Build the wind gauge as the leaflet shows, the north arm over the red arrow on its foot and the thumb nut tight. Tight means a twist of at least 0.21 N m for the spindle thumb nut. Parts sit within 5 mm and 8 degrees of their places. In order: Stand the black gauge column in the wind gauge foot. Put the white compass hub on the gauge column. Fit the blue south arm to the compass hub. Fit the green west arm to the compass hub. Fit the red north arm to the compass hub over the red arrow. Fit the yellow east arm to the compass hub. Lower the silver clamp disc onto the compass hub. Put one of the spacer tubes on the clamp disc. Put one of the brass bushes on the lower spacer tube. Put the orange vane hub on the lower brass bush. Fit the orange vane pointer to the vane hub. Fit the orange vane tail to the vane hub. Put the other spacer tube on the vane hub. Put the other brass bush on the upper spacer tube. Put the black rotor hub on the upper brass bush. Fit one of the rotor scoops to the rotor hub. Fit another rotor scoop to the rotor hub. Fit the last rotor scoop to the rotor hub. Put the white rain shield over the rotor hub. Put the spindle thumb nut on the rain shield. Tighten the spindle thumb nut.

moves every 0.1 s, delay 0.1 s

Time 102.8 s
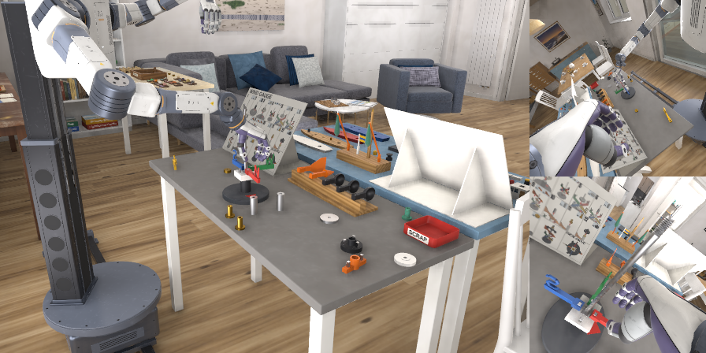C522 R492613584499599510588496547031t515524624i521570625m504570625r487570622l472572609e410551515 L439523729487599494458500591028t515475624i521431625m504431625r487431622l472429609e364507765

R518478472
R519476469
R515480473
R510487482
R505493491
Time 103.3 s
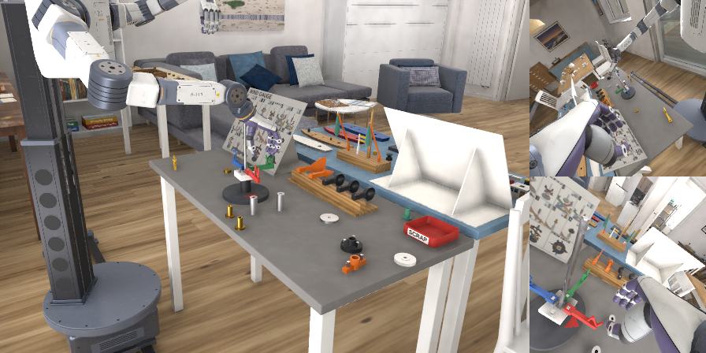C522 R500603571499599510588496547033t515523624i521571625m504571625r487571622l472574609e410544511 L439523729487599494458500591028t515475624i521431625m504431625r487431622l472429609e364507765

hold
hold
hold
B498503495
B493512482
B486524464
